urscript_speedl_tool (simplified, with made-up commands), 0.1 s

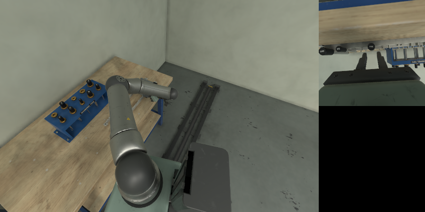R -94 772 687, -78 47 43, -48 0 -88, 30. Base. Camera 825, 0 80 60, 100 0 0

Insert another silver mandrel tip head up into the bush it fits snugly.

speedl(in_tool([0.014, 0.003, 0.026, 0.04, -0.01, 0.01]), a=5)
rq_move(186)
set_base([0.000, 0.000, 0.00])
